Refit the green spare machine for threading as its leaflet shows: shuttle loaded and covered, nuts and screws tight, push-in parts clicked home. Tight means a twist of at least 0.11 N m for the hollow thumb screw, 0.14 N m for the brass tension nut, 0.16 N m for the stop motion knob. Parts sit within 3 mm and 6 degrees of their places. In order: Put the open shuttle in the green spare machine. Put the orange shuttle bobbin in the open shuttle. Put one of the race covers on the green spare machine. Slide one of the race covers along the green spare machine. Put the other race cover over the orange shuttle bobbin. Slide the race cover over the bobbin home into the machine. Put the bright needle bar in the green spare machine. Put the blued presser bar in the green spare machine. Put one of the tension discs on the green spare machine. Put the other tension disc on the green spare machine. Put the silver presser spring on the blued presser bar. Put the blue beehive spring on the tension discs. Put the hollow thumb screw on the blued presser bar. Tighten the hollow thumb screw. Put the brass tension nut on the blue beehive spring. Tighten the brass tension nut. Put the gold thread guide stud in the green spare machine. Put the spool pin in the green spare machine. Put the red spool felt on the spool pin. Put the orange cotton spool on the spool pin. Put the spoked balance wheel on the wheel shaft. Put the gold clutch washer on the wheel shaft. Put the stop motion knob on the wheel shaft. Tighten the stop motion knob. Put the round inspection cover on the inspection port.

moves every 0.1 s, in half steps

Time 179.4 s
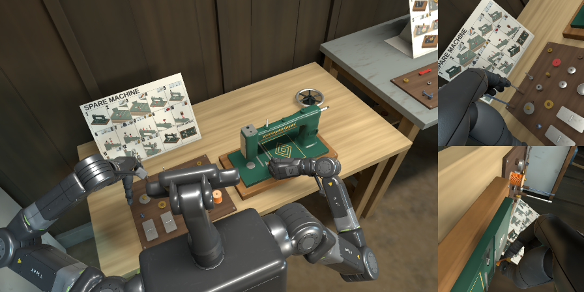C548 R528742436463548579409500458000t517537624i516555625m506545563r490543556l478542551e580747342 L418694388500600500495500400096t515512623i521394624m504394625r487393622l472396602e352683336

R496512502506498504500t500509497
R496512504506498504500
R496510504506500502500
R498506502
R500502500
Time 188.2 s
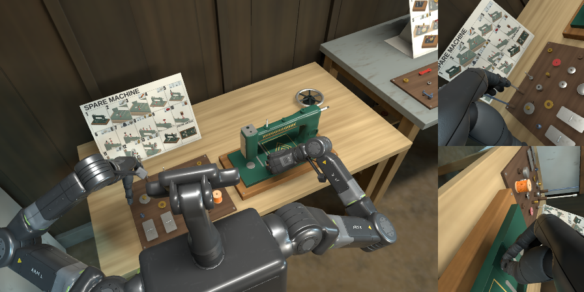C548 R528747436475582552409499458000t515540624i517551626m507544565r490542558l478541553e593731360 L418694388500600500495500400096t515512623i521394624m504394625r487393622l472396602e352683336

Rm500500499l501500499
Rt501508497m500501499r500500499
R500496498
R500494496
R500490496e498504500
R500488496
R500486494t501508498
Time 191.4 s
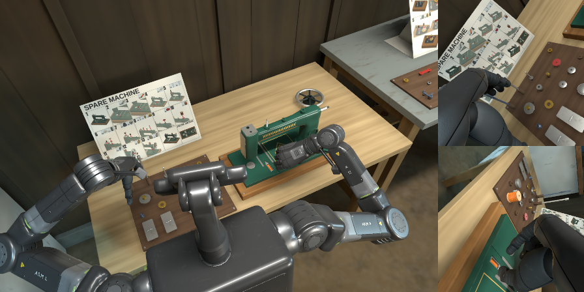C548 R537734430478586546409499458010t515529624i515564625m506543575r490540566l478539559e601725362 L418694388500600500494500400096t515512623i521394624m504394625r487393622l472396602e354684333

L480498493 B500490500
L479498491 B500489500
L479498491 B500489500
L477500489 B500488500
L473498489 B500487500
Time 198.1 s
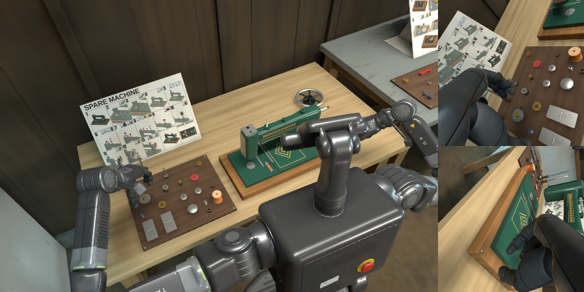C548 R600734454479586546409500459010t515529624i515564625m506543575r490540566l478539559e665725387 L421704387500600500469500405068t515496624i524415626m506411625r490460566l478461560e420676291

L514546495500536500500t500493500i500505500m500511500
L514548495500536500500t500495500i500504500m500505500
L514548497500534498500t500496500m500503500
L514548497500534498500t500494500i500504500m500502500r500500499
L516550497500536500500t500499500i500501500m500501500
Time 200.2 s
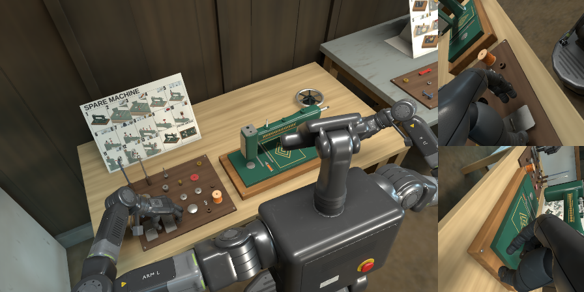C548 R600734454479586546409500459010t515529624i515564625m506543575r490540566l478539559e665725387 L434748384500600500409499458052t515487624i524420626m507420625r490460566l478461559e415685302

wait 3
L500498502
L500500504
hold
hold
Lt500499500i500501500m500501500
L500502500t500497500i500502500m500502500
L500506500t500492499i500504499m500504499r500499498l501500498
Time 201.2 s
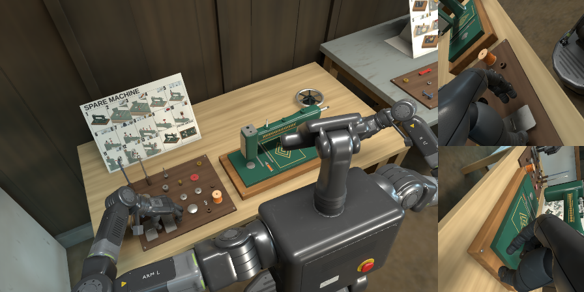C548 R600734454479586546409500459010t515529624i515564625m506543575r490540566l478539559e665725387 L434748384500600500409499458050t515486624i524421626m507420625r490460566l478461559e415685302

L502510500t500497500i500501500m500501500r501500500l501500500
L502510500t500501500r500500501
L502510502l500500501
L500510502t500503500
L500510502
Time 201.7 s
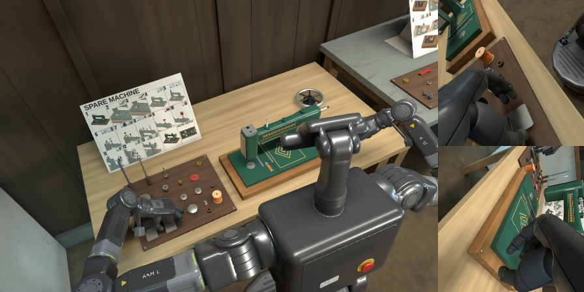C548 R600734454479586546409500459010t515529624i515564625m506543575r490540566l478539559e665725387 L434751385500600500409499458048t515484624i524422626m507422625r490460566l479461559e415686303

L500510502
L502510502
L502510500
L500508500
L500508502
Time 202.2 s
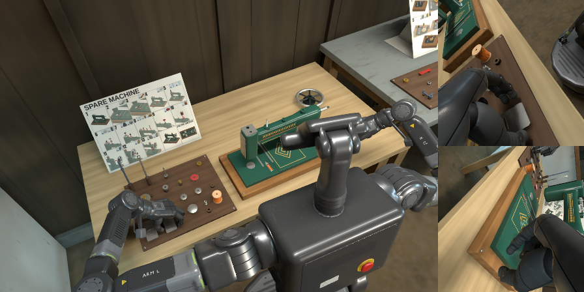C548 R600734454479586546409500459010t515529624i515564625m506543575r490540566l478539559e665725387 L434754385500600500409499458048t515485624i524422626m507422625r490460566l479461559e415686303

L500510502
L500510500
L498506500
hold
hold
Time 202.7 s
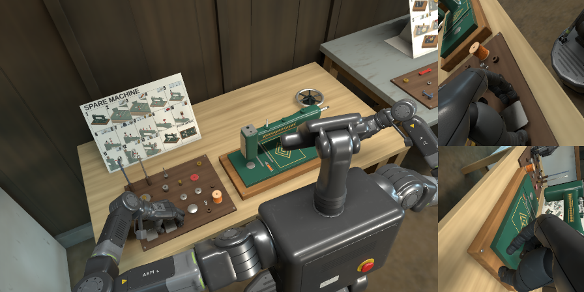C548 R600734454479586546409500459010t515529624i515564625m506543575r490540566l478539559e665725387 L434756385500600500409499458048t515485624i524422626m507422625r490460566l479461559e415687304

hold
Lt500494500i500506500m500506500
Lt500488500i500512500m500511500
Lt500488500i500512500m500512500
Lt500499500i500501500m500501500
L500500500t501494499i499502499m500501499r500500499l500500499
Lt501490498i499503499m499502498r500500497l500500497
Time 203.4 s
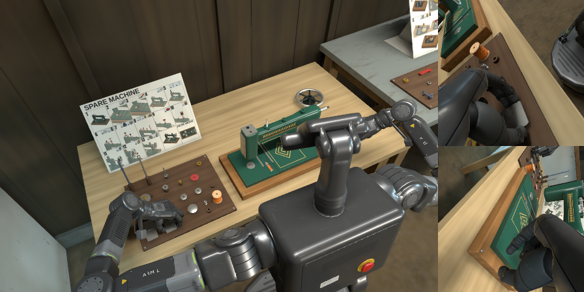C548 R600734454479586546409499459010t515529624i515564625m506543575r490540566l478539559e665725387 L434756385499600500409499458035t515479625i524429626m507429626r490460566l479461559e415687304

Lt501490498i499504499l501500497
Lt500492499i500505499m500505499r500500497
Lt500494499m500504499r500500497l501499498
Lr500499498
Lt501493499
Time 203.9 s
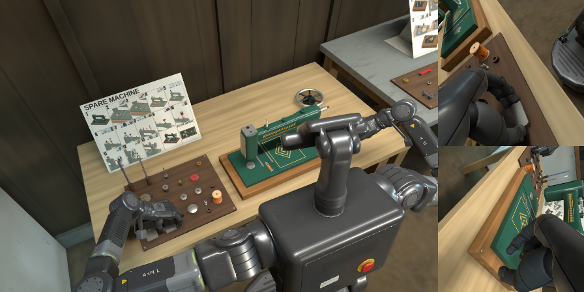C548 R600734454479586546409499459010t515529624i515564625m506543575r490540566l478539559e665725387 L434755385499600500409499458034t515479624i524429626m506429626r490459561l479460555e415687304

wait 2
Lt500497500i500502500m500501500
Lt499500500i499500500m500500501
Lt500501500i500499500m500499500
Lt500502500i500498500m500498500
Lt500502500i500498500m500498499
Lt500503500i500497500m500497500
Lt500504500i500495500m500496500r500500502l500500502
Lm500496500l500501502
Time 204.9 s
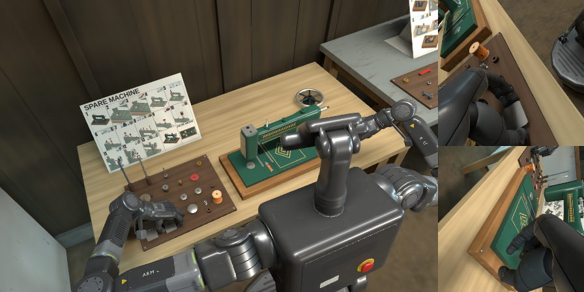C548 R600734454479586546409500459010t515529624i515564625m506543575r490540566l478539559e665725387 L434756385500600500409499458043t515483624i524424626m506425625r490459562l479460556e415687304

Lt500501500r500501503l500501503
Lr500500502
Lr500500502l500500502
L500502500
Lr500500501
L502504500
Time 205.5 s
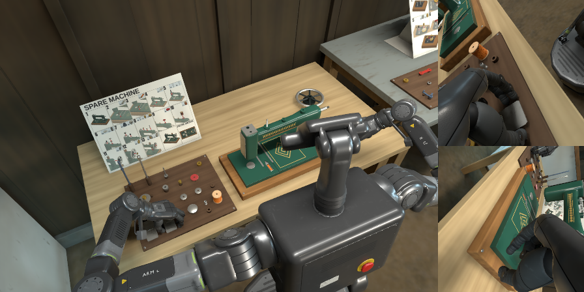C548 R600734454479586546409500459010t515529624i515564625m506543575r490540566l478539559e665725387 L434756385500600500409499458045t515483624i524423626m506423625r490460566l478461559e415687304

hold
hold
hold
Lt500494500i500506500m500505500
Lt500489500i500512500m500511500
Lt500489500m500511500
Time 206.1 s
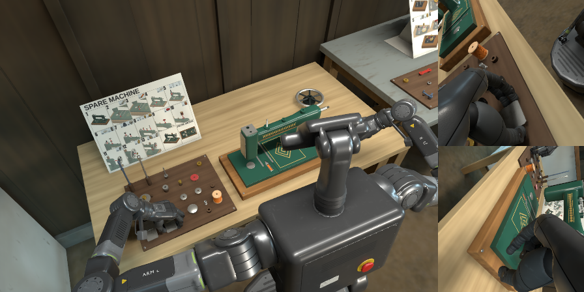C548 R600734454479586546409500459010t515529624i515564625m506543575r490540566l478539559e665725387 L434756385500600500409500458036t514479625i524429626m506429625r490460566l478461559e415687304

Lt501495499i499502499m500500499
Lt502488497i499503498m500501498r500500497l501500498
Lt502481495i499505498m500504498
Lt502483496i499508498m500506498r500500497l501500497
Lt501484496i499511498m499509498r500500497
Ll500500498
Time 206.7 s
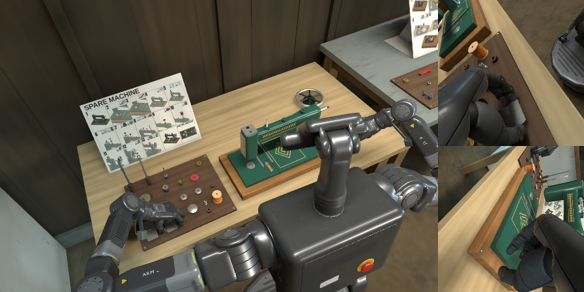C548 R600734454479586546409500459010t515529624i515564625m506543575r490540566l478539559e665725387 L434757385500600500409499458034t515477624i524427625m507427625r490460563l479461557e415687304

Lr500500497l500500498
Lt501483496i499510498m500508498r500500497l500500498
hold
Lr500499497l500499498
hold
hold
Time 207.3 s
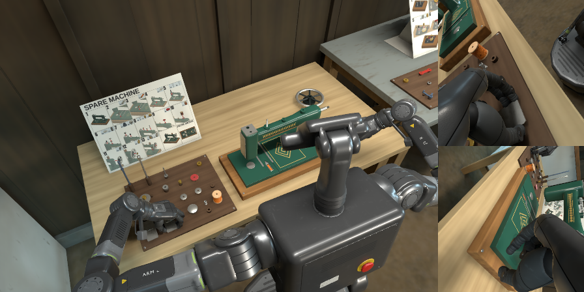C548 R600734454479586546409500459010t515529624i515564625m506543575r490540566l478539559e665725387 L434757385500600500409499458034t515477624i524428625m506428625r490459557l478460552e415687304

L498492500i499509498r499499499l500499498
L498484500
L500478500
L502478502r500498499
L506472504t501489497i499506499m500506498
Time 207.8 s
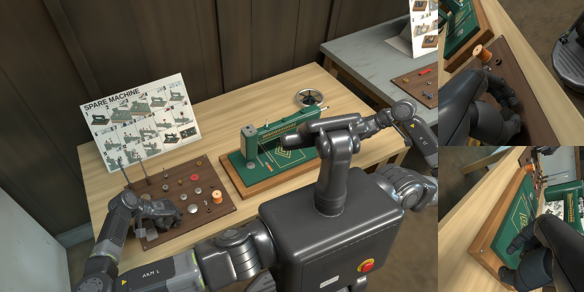C548 R600734454479586546409500459010t515529624i515564625m506543575r490540566l478539559e665725387 L434752385499600500409499458010t516462621i523437623m506435623r490458556l478459551e415686303

L510466505t501495499i500504500m500504499
L500500500i500504500m500503500
Lt500497500i500503500m500503500
Lt500497500i500503500m500503500
Lt500496500i500503500m500503500
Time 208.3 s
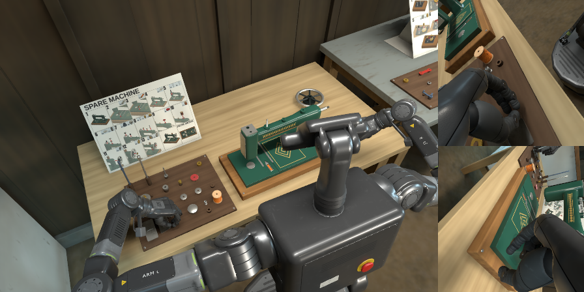C548 R600734454479586546409500459010t515529624i515564625m506543575r490540566l478539559e665725387 L434752385500600500409500458000t516456620i523442624m506441622r490457556l478459551e415686303

Lm500503500
Lt498515505i501494502m500495503r500502505l501501504
L494492500t498516504i501492502m500493503r500503510l501502509
L484482499t499514503
L476474497
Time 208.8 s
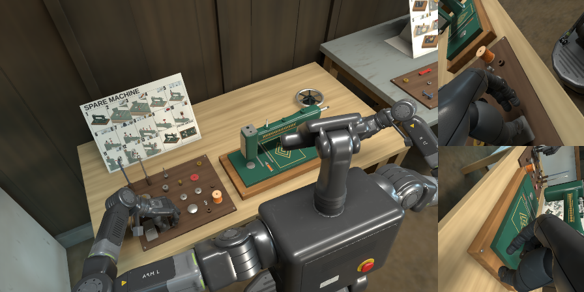C548 R600734454479586546409500459010t515529624i515564625m506543575r490540566l478539559e665725387 L432749385500600500409500458019t515470624i524436626m506435625r490460565l479461559e415686303

L474472497
L482478499
L492490500
hold
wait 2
Lt500502501i500496501m500502499
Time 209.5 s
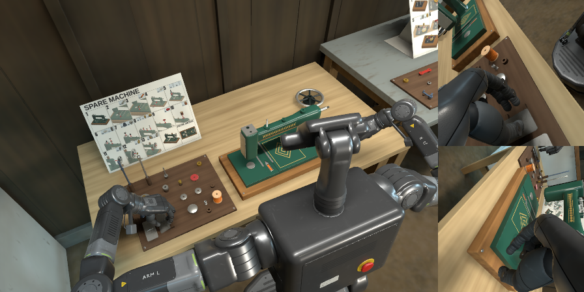C548 R600734454479586546409500459010t515529624i515564625m506543575r490540566l478539559e665725387 L429746384500600500409499458020t515471624i524435626m506435626r490460566l479461560e415685302

Lt499512502i498485502m499511490
Lt500523502i498471501m499519473
Lt500534499i495469499m500520461
Lt501528498i494477497m501508465
Lt500519496i494486496m501502476
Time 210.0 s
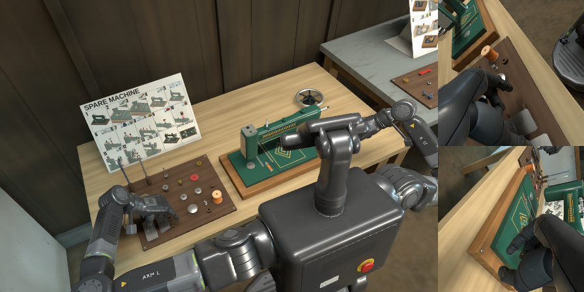C548 R600734454479586546409500459010t515529624i515564625m506543575r490540566l478539559e665725387 L429746384500600500409499458059t515503625i519400626m506457586r490460566l479461560e415685302

Lt500509498
Lm500500495
Lm500500498
hold
L496500500t500494501i499505500
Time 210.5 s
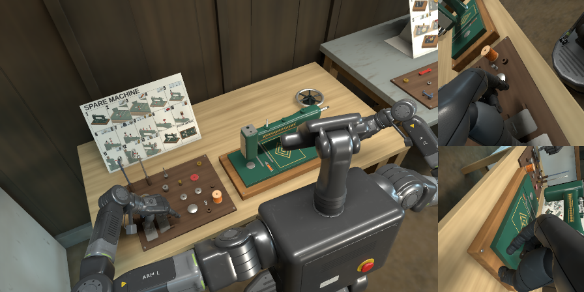C548 R600734454479586546409500459010t515529624i515564625m506543575r490540566l478539559e665725387 L429746384500600500409499458070t515512623i516397625m506456574r490460566l479461560e415685302

L484506499t500488502i499510501
L474512495t500485500i499511500
L470514496t500487496i500505499
L468514496t500490491
L468512496t500488484i500505491
